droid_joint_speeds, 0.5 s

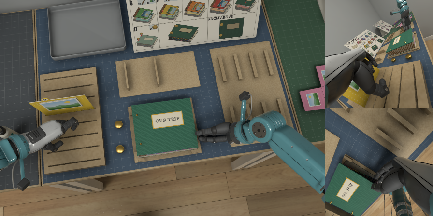R joints 114 78 -120 108 116 -54 115, 466 -288 44, 15 91 -37, -6 -37 -93, 14, tips 15 32 125, 21 61 125, 4 61 126. L joints 104 55 -107 119 69 -20 23, 506 93 82, 12 -32 -94, -57 75 -33, 27, tips 16 -18 107, 16 -77 107, 6 -43 74. Torso joints 208. Base. Camera 275 -143 979, 29 -4 -95, -14 -99 0

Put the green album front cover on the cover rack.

[-0.02, -0.08, 0.01, 0.05, -0.05, 0.07, 0.13, 0.85, 0.000, 0.000, 0.000, 0.000, 0.000, 0.000, 0.000, 0.000, 0.000, 0.00, 0.00, 0.00, 0.00, 0.00, 0.00, 0.00, 0.72, 0.000, 0.000, 0.000, 0.000, 0.000, 0.000, 0.000, 0.000, 0.000, 0.000, 0.000, 0.000, 0.000]
